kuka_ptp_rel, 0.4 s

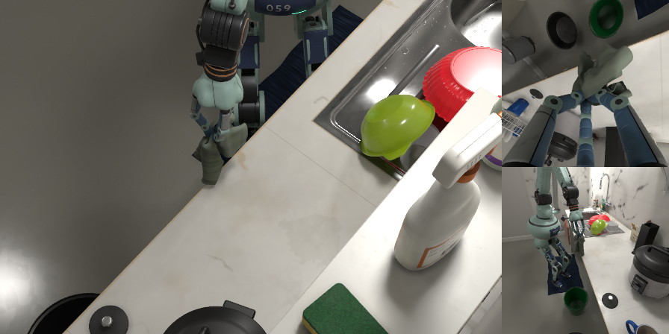R joints 20 17 114 0 22 -98, 471 -185 964, 30 -15 -94, 22 97 -9, 1, tips 0 -6 147, 6 7 146, -8 6 147. Torso joints 265. Camera 1277 -142 2401, -45 1 -89, 8 100 -2

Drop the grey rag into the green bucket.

PTP_REL {A1 1.56, A2 -0.41, A3 1.52, A4 0.69, A5 -1.05, A6 -0.65}
GRIP(45.6)
